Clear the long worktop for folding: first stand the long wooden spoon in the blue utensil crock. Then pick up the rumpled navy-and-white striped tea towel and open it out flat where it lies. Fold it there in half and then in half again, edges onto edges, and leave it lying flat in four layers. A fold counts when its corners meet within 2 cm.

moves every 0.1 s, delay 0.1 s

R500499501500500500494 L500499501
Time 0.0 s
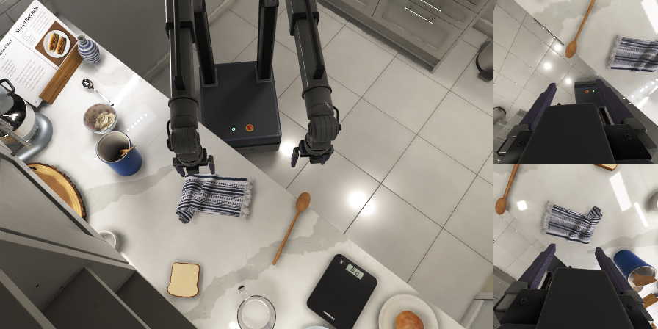C570 R458764337500600500400500492080e456701363 L543764345500600501400500492080e541701370

R508499497499502501500 L505499506500499500500
R519498490497505504484 L513499513500498500500
R533498484494509506500 L521499522500496500500
R544497480492512507478 L526499528500495500500
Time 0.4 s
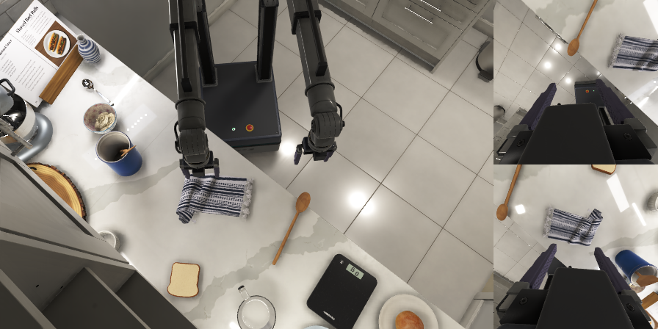C570 R464764334496600497400496497072e461701362 L547764348500600501401500489080e543701372

R549495479490512507500 L528499531499495500500
R551494480489512507487 L527499531499495500500
R552494483489511505500 L525499530500495500500
R552493484489510504496 L523499529500495500500
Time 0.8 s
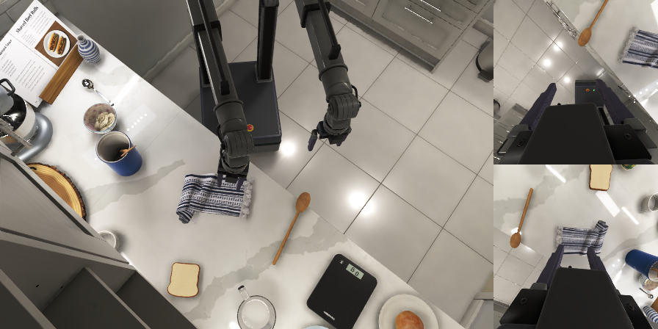C570 R485763325484598485402487516046e485701359 L558764361499600500402499482080e553701385

R553492486488510503500 L522499530500495499500
R553491488488509502500 L521499530500496499500
R554491490487508500500 L519499529500496500500
R553490492487508499500 L517499528500495500500
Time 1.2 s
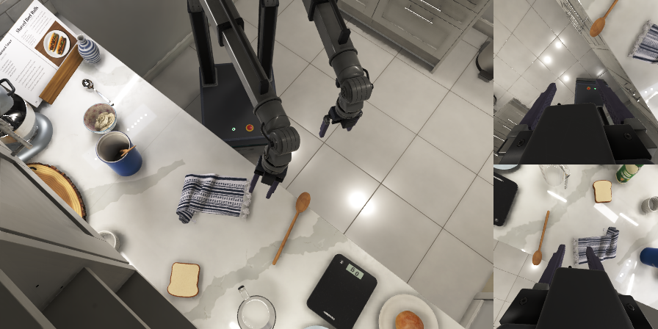C570 R508760319477593471406487532042e509701360 L568764373500600500403500475080e560701397

R554490494488507499500 L516499528500495500500
R554489495488506498500 L515499527501496500500
R547490497489505498500 L512499523501497500500
R535492500492504498500 L509499518500497499500
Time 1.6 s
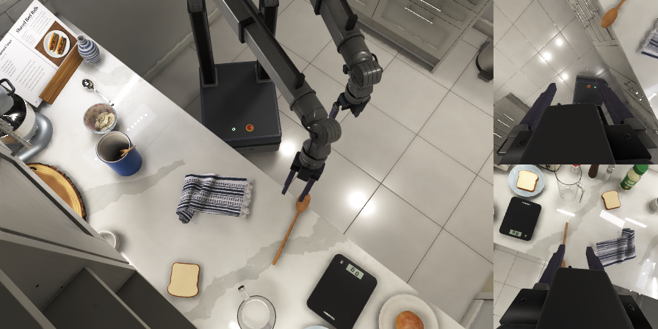C570 R532756316476587457410496543042e532701364 L575764385499600500405499469080e566701408

R521494500495502498500 L505499511
R508497500 L501499505
hold
R499499501500500500500
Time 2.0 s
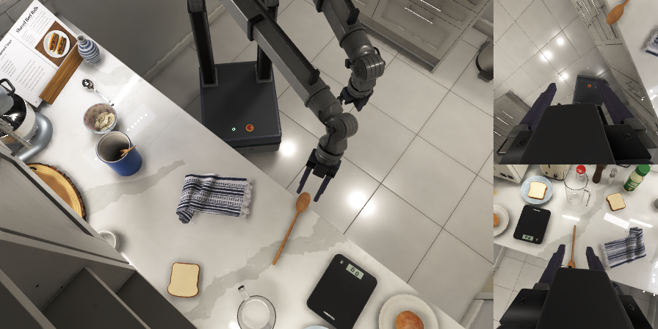C570 R540754316476585452411500546042e541701367 L577764389500600500406500467080e568701412

hold
R499499501 L499500501
R499502501e500504500 L499503501e501504500
R499507501e500508500 L499507501e501508500
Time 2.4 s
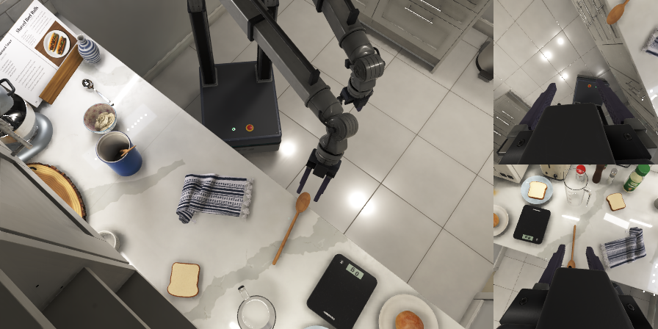C570 R540755316475584452411500546042e541702367 L577765389500600500406500467080e568702412

R499512501e500513500 L499512501e501513500
R499516500e500517500 L499516501e501517500
R499519500e499520499 L499520500e501520500
R499523501e499522499 L499523500e501522499
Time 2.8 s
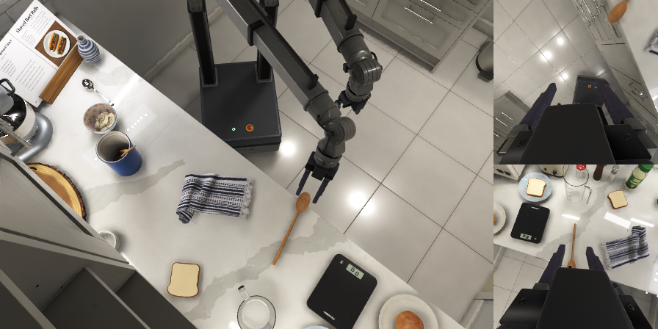C570 R540761316476584452411500546042e541707367 L577770389500600500406500467080e568707413

R499526501e498523497 L499526501e501523500
R499526501e498522497 L499527501e501522500
R499526501e499522498 L499527501e501522500
R499526501e499522499 L499528501e501522500
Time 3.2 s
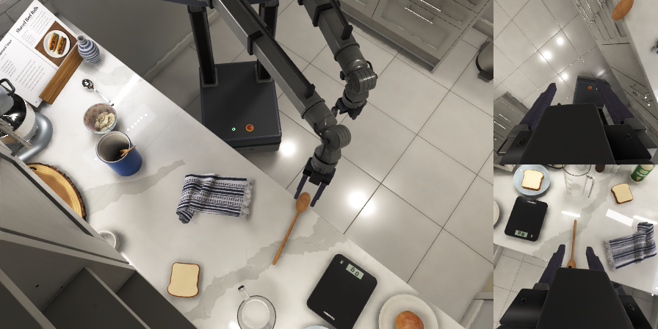C570 R540771316476585454411500546042e541716367 L577781389500600500406500467080e568716412

R499524501e500522499 L499527501e501522500
R499526501e500522499 L499528500e501522500
R499526501e500522499 L499528500e501522499
R499526500e500522499 L499528501e501522500
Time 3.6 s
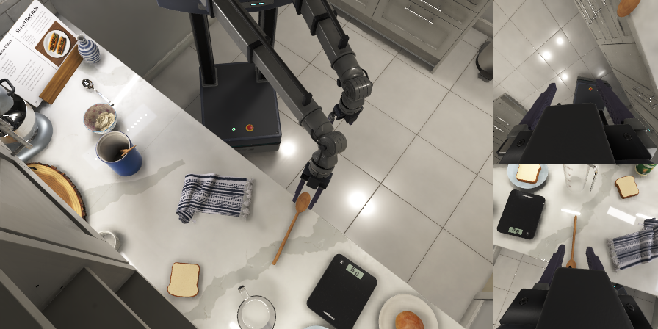C570 R540781316476586454411500546042e541726367 L577790388500600500406500467080e568726412

R499525500e500522499 L499528501e501522500
R499525501e500522500 L500528501e501522500
R499525501e500522500 L500528501e501522500
R500526501e500522499 L499528501e501522500
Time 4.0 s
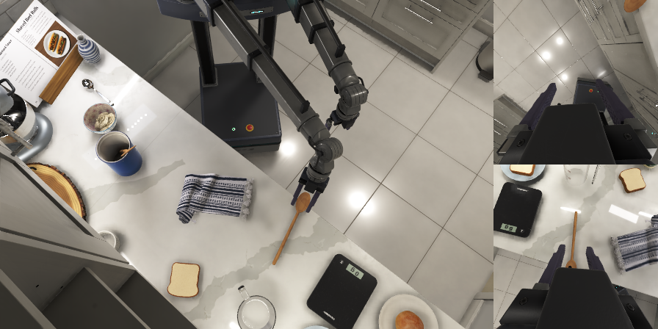C570 R539791316476586454411500546042e540736366 L577800389500600500406500467080e568736412

R500526501e500523499 L499528500e500523500
R499525501e500522500 L499528500e500522499
R499525501e500522500 L499528501e500522500
R499524501e500522500 L499527501e500522500
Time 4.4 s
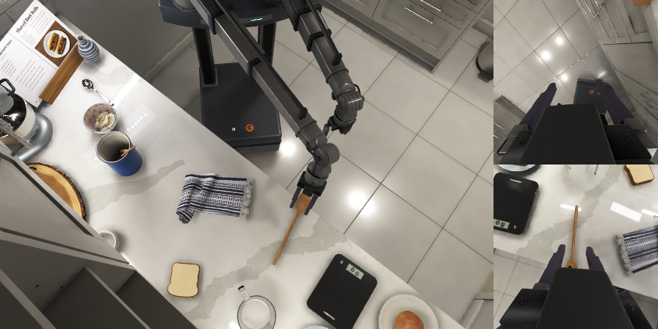C570 R539802316476586454411500546042e541746366 L577811389500600500406500467080e568746412

R499525501e500522499 L499527501e501522500
R499525500e500522499 L499528500e501522500
R499525500e500522499 L499527500e501522500
R499525501e500522499 L499528501e501522500
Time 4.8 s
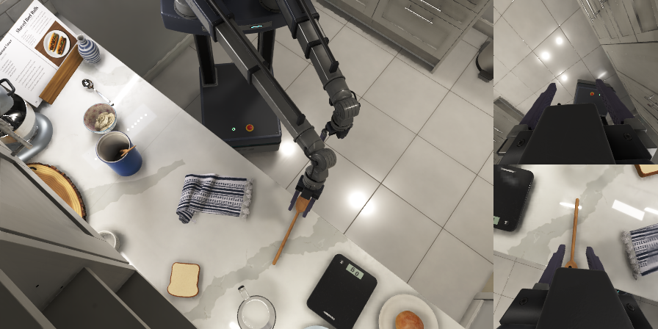C570 R539813316476585454411500546042e541759366 L577822388500600500406500467080e568759412

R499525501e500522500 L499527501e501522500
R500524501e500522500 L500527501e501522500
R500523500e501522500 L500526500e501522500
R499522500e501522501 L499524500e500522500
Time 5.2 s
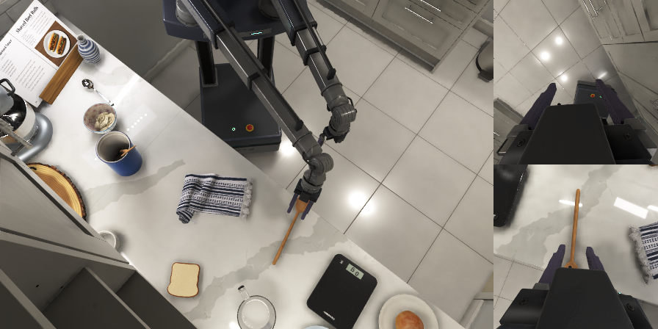C570 R540821316476585454411500546042e541766367 L577830389500600500406500467080e568766412

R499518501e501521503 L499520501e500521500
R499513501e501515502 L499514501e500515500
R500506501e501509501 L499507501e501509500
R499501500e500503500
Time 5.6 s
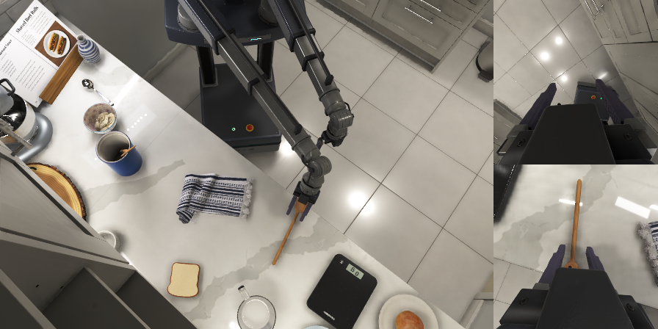C570 R539829316476584452411500546042e541775367 L577838389500600500406500467080e568775412

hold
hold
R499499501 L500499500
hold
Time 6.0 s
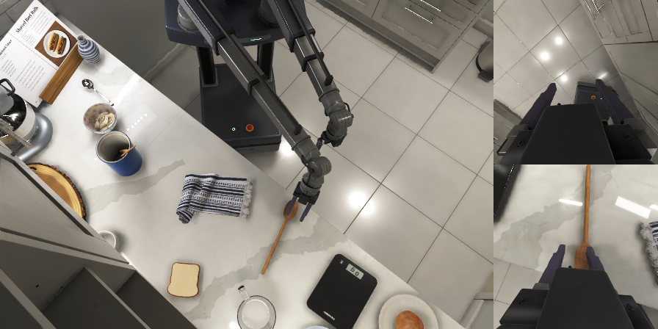C570 R539829316476584452411500546042e541776367 L577839389500600500406500467080e568776412

R499499500
R492498495499499500500 L499499501
R482496489498499501503
R476499485500499500500
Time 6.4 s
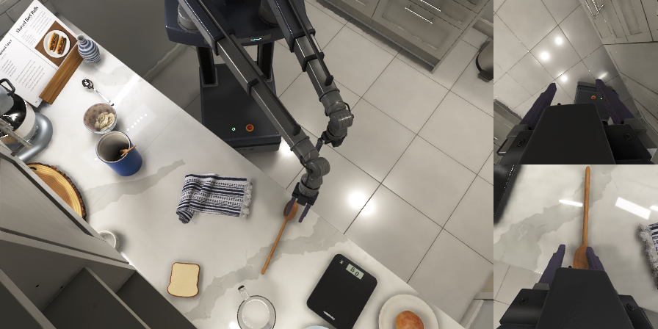C570 R537829315476584452411500545042e540776367 L577839389500600500406500467080e568776412

R477504485503499498496
R484508489507499496500
R494511495510499495491
R498509499510500495500
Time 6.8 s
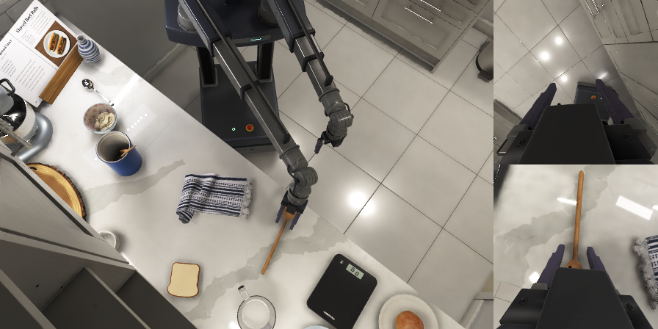C570 R530831309479588457410500544045e531776359 L577839389500600500406500467080e568776412

R499507501508500496489
R499504501507500497500
R499503501505500498500
hold
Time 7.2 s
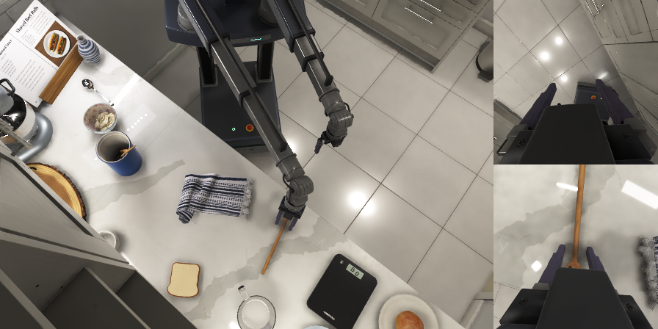C570 R529835309484594469410500544034e528776351 L577839389500600500406500467080e568776412

hold
R500499501500500499466
hold
hold
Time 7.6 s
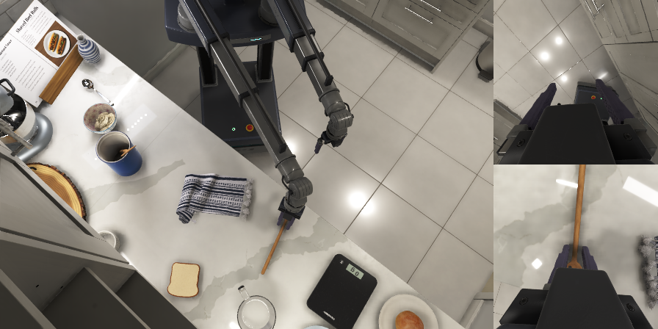C570 R529835309485594469410500544021e527776351 L577839389500600500406500467080e568776412

hold
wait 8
R499498501
R499495501e500497501 L500495501e501497500
R499490501e501492500 L500490501e501492500
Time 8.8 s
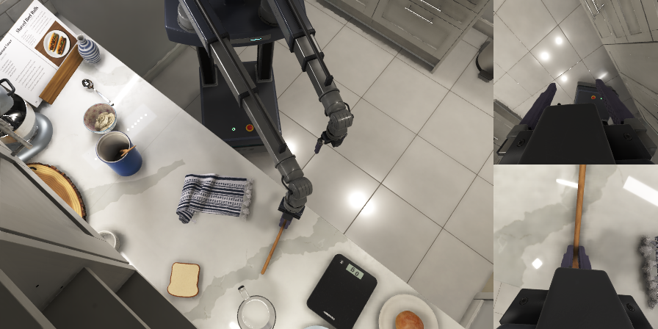C570 R529835309485594469410500544010e527776351 L577839389500600500406500467080e568776412

R499485501e501487500 L499485501e500487500
R499480501e501482500 L499481501e500482500
R499476501e501479501 L499476500e500479500
R500472501e502477502 L499472500e501477500
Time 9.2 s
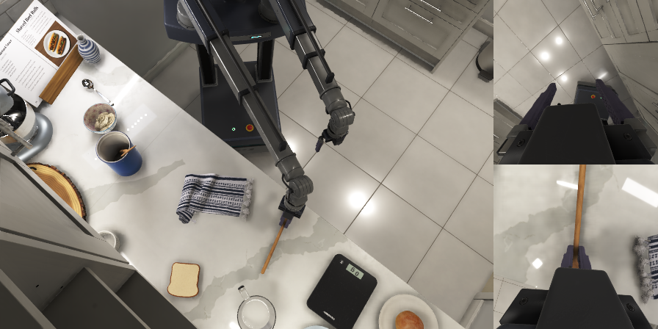C570 R529830309485594469410500544010e527771351 L577834389500600500406500467080e568771412

R500468500e503477504 L499469501e500477500
R499469500e502478503 L499469501e500478500
R499471501e501478501 L500470501e501478500
R499471501e501478501 L500469501e501478500
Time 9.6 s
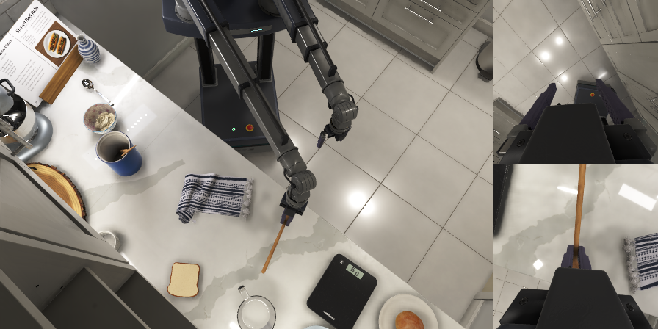C570 R529819309485593467410500544010e527761352 L577823389500600500406500467080e568761412

R499471501e501478501 L499470501e501478500
R499471501e501478501 L499470501e500478500
R499471501e501478501 L499470501e500478500
R499471501e501478500 L499470500e501478500
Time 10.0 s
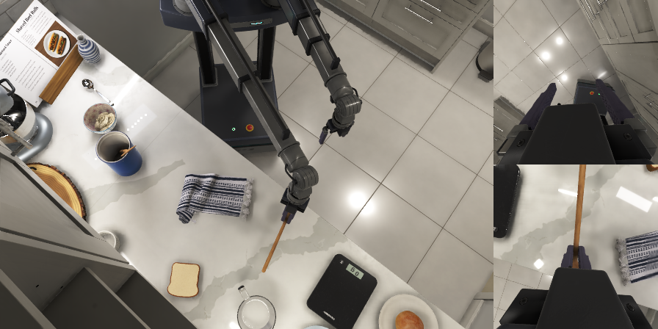C570 R529808309485593468410500544010e527748352 L577812389500600500406500467080e568748413

R499471500e501477500 L499470500e501477499
R500471500e501478500 L499470501e501478500
R500470501e501478501 L499469501e501478500
R499471501e501478501 L500470501e501478500
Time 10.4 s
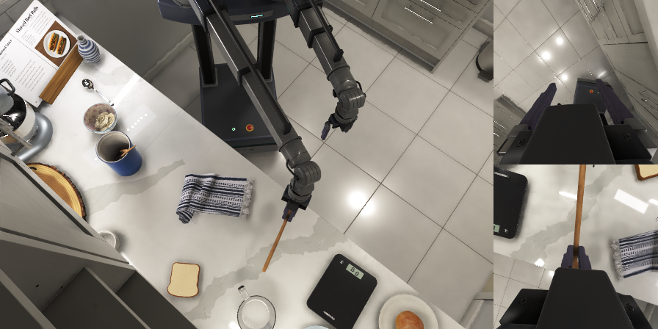C570 R529799309485593468410500544010e527741352 L577803389500600500406500467080e568741412

R499471501e501478501 L500469501e501478500
R499470501e501478501 L499469501e501478500
R499471501e501478501 L499470501e500478500
R499471501e501478500 L499470501e500478500
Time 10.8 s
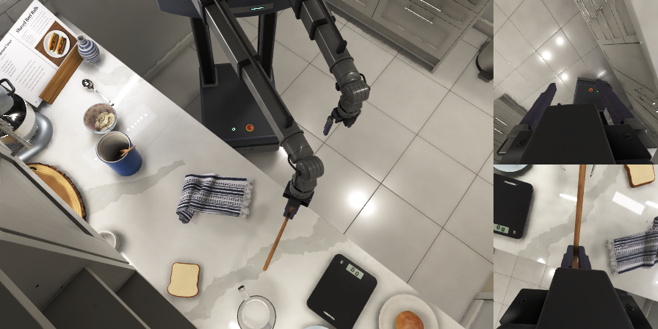C570 R529789309485593468410500544010e527731352 L577793389500600500406500467080e568731413

R499471501e501478500 L499470501e501478500
R499471501e501478501 L499470501e501478500
R499473501e500478499 L499472501e501478499
R499477501e500478497 L499476500e501478499
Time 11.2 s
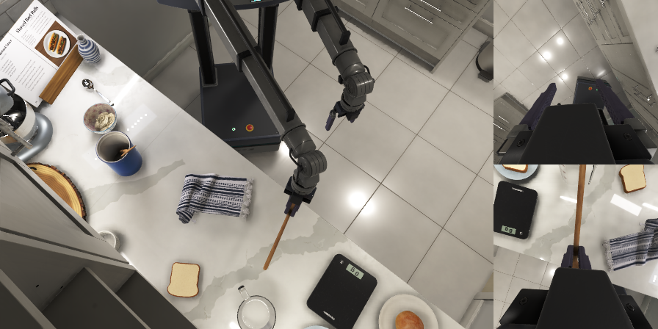C570 R529779309485593468410500544010e527721352 L577783389500600500406500467080e568721413

R499484500e500484497 L499483500e501484499
R500491500500500500500e501492499 L499491501e501492500
hold
L500499501
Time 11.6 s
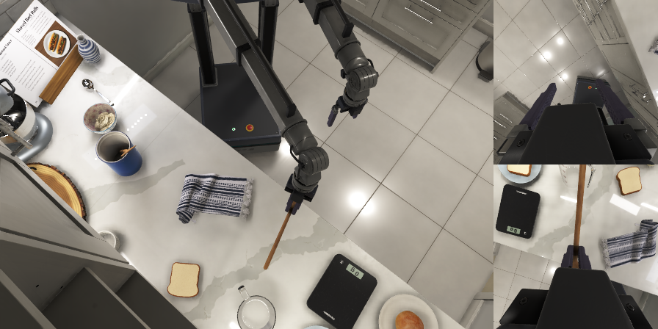C570 R529773309485594469410500544010e527714351 L577777389500600500406500467080e568714412

hold
hold
R494499501500503496500
R488500501500507493500
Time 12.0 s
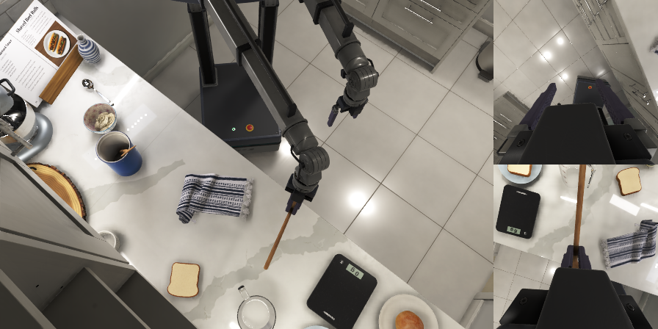C570 R529773309485594469410501544010e527714351 L577777389500600500406500467080e568714412

R482500501500510489500
R479500502499512487500
R477499503499513486500
R477498504500513486500
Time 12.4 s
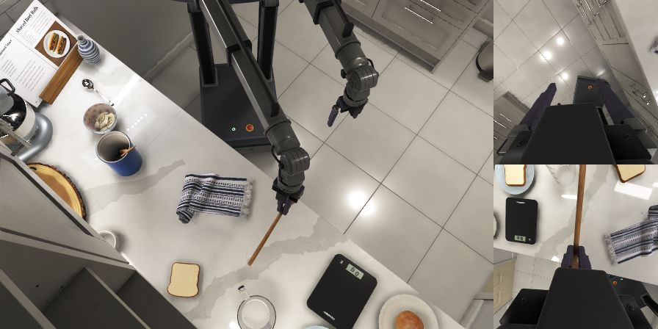C570 R522774309496595470420515557010e516714351 L577777389500600500406500467080e568714412

R477498504500513486500
R476497505500513486500
R476496506500513486500
R476495508500513487500
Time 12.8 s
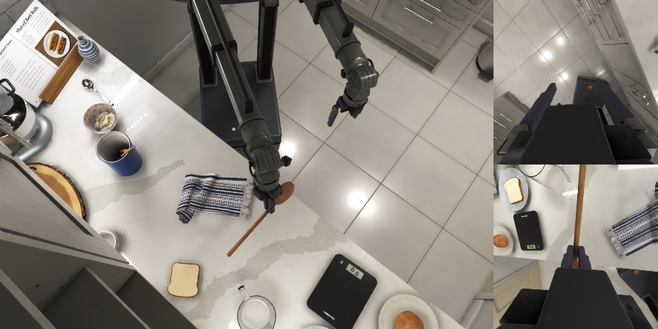C570 R512773311510595469437530572010e500714354 L577777389500600500406500467080e568714412

R475494509500514487500
R475493510500514487500
R475492510500514487500
R474491511500513487500
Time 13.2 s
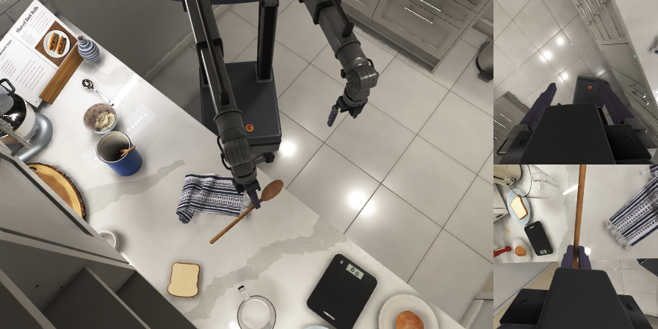C570 R500771315523591466463541583010e480714361 L577777389500600500406500467080e568714412

R474491513500513486500
R473490515500514487500
R473490516500514487500
R473489517500514487500
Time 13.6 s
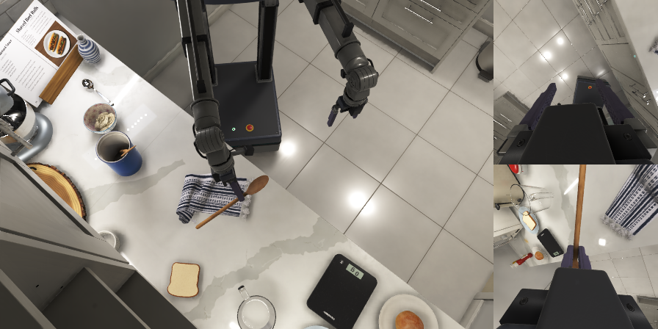C570 R491768320532586461486545588010e468714368 L577777389500600500406500467080e568714412

R472489518500514487500
R472489520500514487500
R473488521500513487500
R472487523500513487500
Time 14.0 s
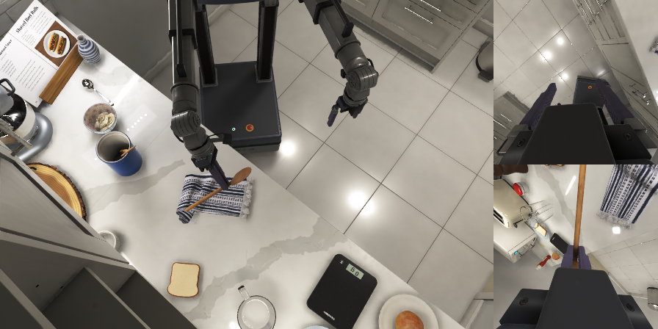C570 R479764328539579454514545588010e454714380 L577777389500600500406500467080e568714412

R471487524500514487500
R471487526500514487500
R472487527500514487500
R471486528500514487500
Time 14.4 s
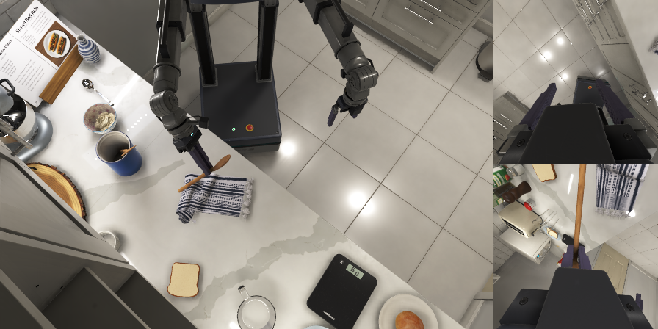C570 R466759338544571445539540583010e441714395 L577777389500600500406500467080e568714412

R471486530500514487500
R472486531500514487500
R471486533500514487500
R471486533499513488500
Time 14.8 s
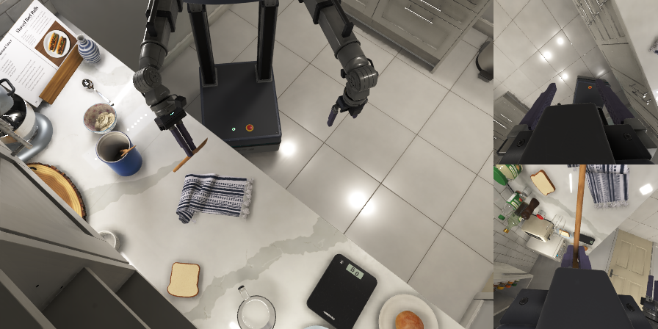C570 R454753351545563436563529572010e430714414 L577777389500600500406500467080e568714412

R470486533499514488500
R470486533499514487500
R469486532499514488500
R467486531499515488500
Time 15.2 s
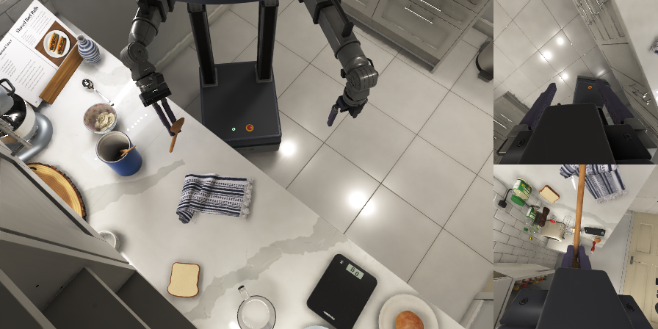C570 R441747365541553426580516557010e422714433 L577777389500600500406500467080e568714412

R463487527498515488500
R458488522498515490500
R450491515498515492500
R445494508499514495500
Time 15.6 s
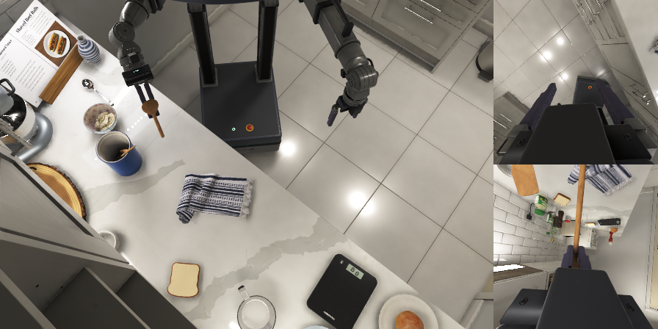C570 R424742376532545417593503538010e415714450 L577776389500600500406500467080e568714412

R444497502499512497500
R444498498500511499500
R444499492500509500500
R445500487500508501500
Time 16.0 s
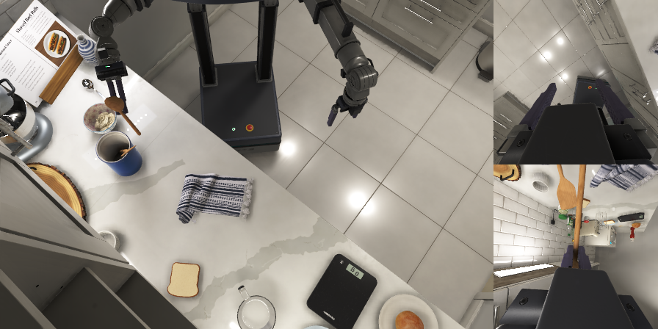C570 R400741376519544412598499521010e403714453 L577776389500600500406500467080e568714412

R445500484500507501500
R448499484500507500500
R457499487500506500500
R469499491500504500500
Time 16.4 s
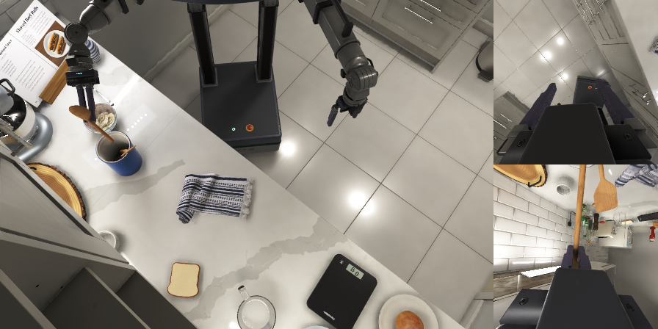C570 R377741369510544411599499511010e387714446 L576776389500600500406500467080e568714412

R484499496
hold
hold
hold
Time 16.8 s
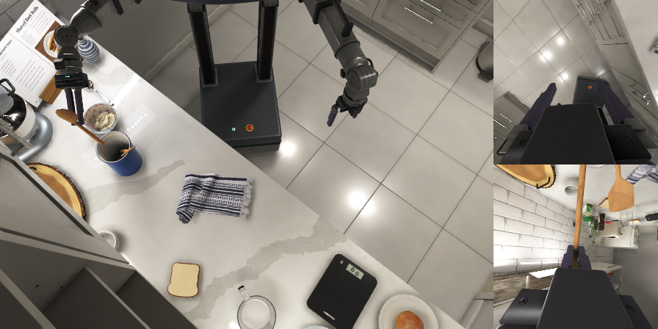C570 R371741368508544411600499509010e381714444 L576776389500600500406500467080e568714412

hold
hold
R500500500 L500501500
R500504500e501505500 L500505500e500505500
R500510501e501511500 L500511500e501511500
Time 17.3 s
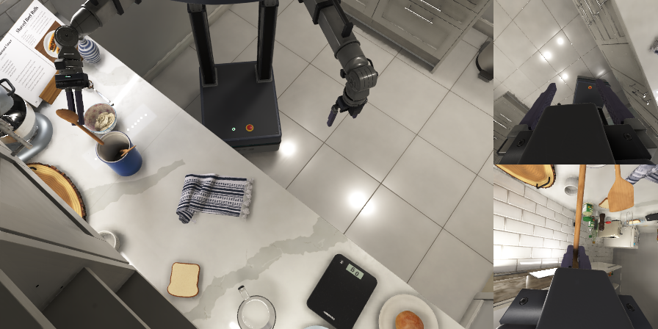C570 R371742368508544410600500509010e381714444 L576777389500600500406500467080e568714412

R501517501e501517501 L500517500e501517500
R501522500e501521500 L500522501e501521500
R500526500e501522498 L501527501e501522500
R500527500e501522498 L501528500e501522500
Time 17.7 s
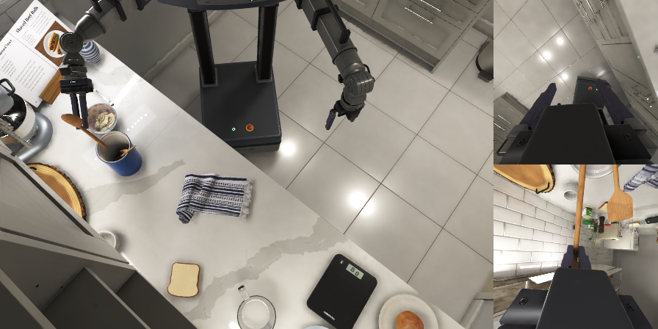C570 R371750368508544411600500509010e382721444 L576785389500600500406500467080e568721412

R500526501e501522499 L500528500e501522499
R500526501e501522499 L500529500e500522500
R500525501e501522500 L500528500e500522500
R501523500e501522500 L500528500e501522500
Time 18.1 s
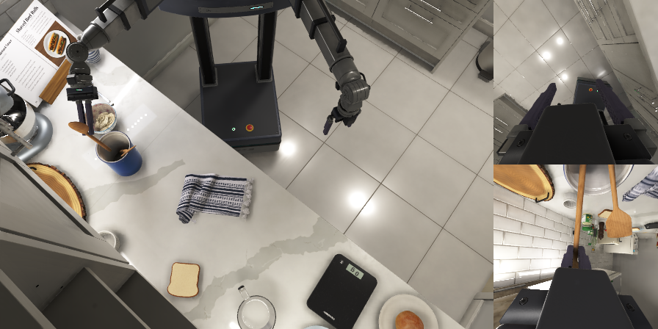C570 R371761368508546411600500509010e381731443 L576795389500600500406500467080e568731412

R501524500e501522500 L500529501e500522500
R500524500e501522500 L500528501e501522500
R500524501e501522500 L501528500e501522500
R500523501e501522500 L501528500e501522500
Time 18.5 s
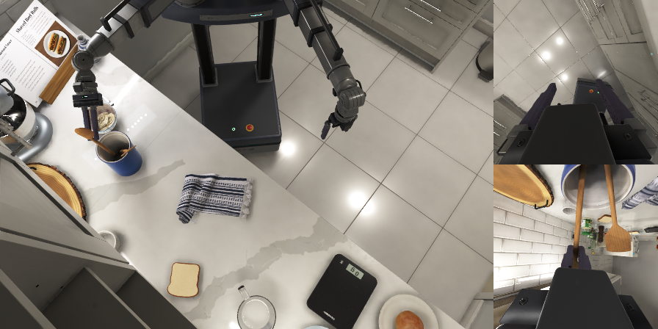C570 R371771368508545411600500509010e381741443 L576805389500600500406500467080e568741412

R500523500e501522500 L500528500e500522500
R500524500e501522500 L500528501e500522500
R500523500e501522500 L500527501e500522500
R500520501e501522501 L500523500e501522500
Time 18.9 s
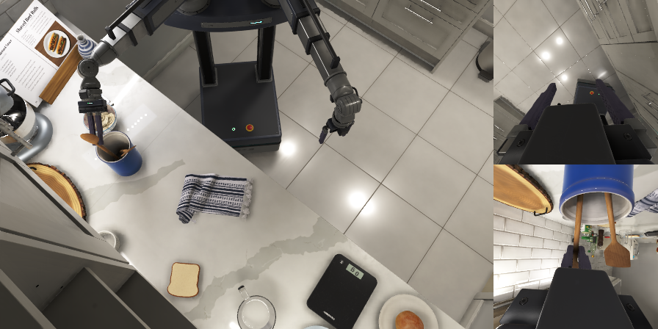C570 R371781368508545411600500509010e381751443 L576815389500600500406500467080e568751412

R500514501e501518502 L500517500e501518500
R501507501e501510501 L500509500e501510500
hold
hold
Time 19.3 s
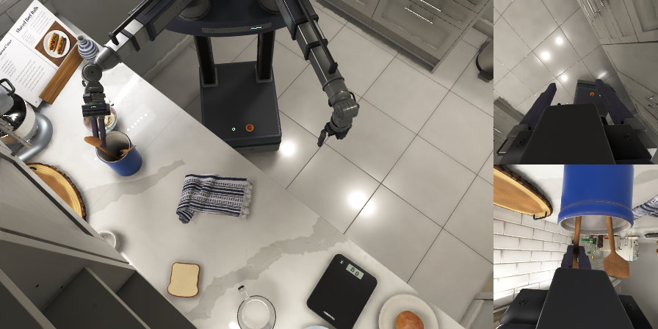C570 R371786368508544410600499509010e381758444 L576821389500600500406500467080e568758412

R500499500
hold
hold
R500499500500500500535
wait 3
